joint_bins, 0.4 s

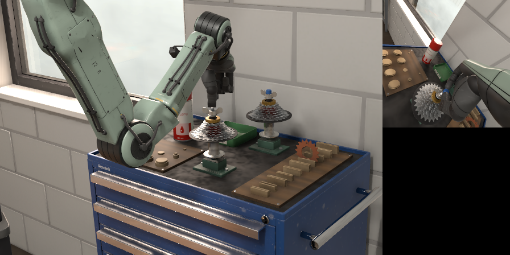R joints -19 16 114 21 -97 -26, 552 255 174, 1 2 -100, 60 80 3, 2, tips 23 40 128, 24 69 130, 8 53 78, -13 51 69. Torso joints 841. Base. Camera -190 -1109 656, 42 85 -33, 89 -46 -5

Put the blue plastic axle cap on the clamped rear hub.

127 127 127 127 130 128 0 128 128 128 128 128 128 128 128 128 128 128 128 128 128 128 128
